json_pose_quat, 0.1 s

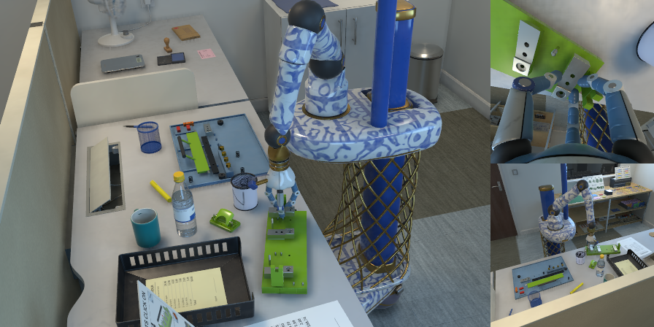R 293 270 68, -2 3 -100, -31 -95 -2, 24, tips 0 -26 147, 12 11 145, -14 11 144. Base. Camera 635 1588 1106, -15 -83 -54, -97 22 -6
{"arm": {"position": [0.293, 0.270, 0.068], "rotation": [0.014, -0.987, 0.158, 0.010], "gripper": 0.024, "thumb": [0.000, -0.026, 0.147], "index": [0.012, 0.011, 0.145], "middle": [-0.014, 0.011, 0.144]}, "base": [0.000, 0.000, 0.000]}

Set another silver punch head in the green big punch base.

{"arm": {"position": [0.293, 0.270, 0.066], "rotation": [0.017, -0.987, 0.159, 0.010], "gripper": 0.010, "thumb": [0.000, -0.016, 0.143], "index": [0.008, 0.004, 0.142], "middle": [-0.011, 0.006, 0.142]}}
